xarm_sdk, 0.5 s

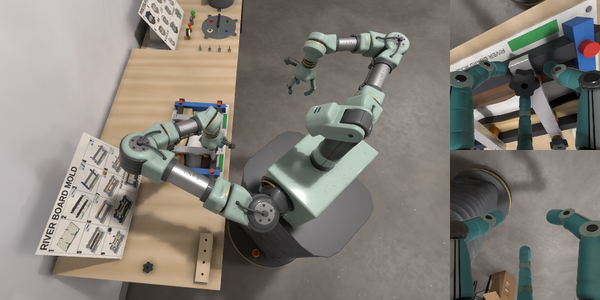R 334 -355 170, 0 1 -100, -29 -96 -1, 64, tips 0 -40 147, 35 20 147, -35 20 146. L 379 120 95, 0 1 -100, -78 63 1, 55, tips 0 35 147, 31 -18 146, -31 -18 147. Base. Camera 6 358 1002, 34 -27 -90, -65 -76 -1
right.set_servo_cartesian([334.1, -355.2, 169.6, -179.7, 0.1, -16.6])
right.set_gripper_position(383)
right.move_thumb(0.0, -40.0, 146.9)
right.move_index(34.7, 20.0, 146.8)
right.move_middle(-34.7, 20.0, 146.5)
left.set_servo_cartesian([378.8, 120.3, 95.0, 179.6, 0.3, -128.7])
left.set_gripper_position(331)
left.move_thumb(0.0, 35.5, 146.5)
left.move_index(30.5, -17.8, 146.3)
left.move_middle(-31.2, -18.1, 146.8)
base.move(0.0, 0.0, 0.0)

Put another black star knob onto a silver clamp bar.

right.set_servo_cartesian([334.1, -355.3, 169.6, -179.7, 0.0, -16.6])
right.move_thumb(0.0, -40.8, 146.4)
right.move_index(35.1, 20.2, 146.5)
right.move_middle(-35.2, 20.4, 146.5)
left.set_servo_cartesian([379.3, 130.0, 134.5, 179.7, 0.1, -116.3])
left.set_gripper_position(333)
left.move_thumb(0.0, 35.2, 145.8)
left.move_index(30.9, -17.9, 146.4)
left.move_middle(-31.2, -18.2, 147.0)
base.move(0.0, 0.1, 0.0)
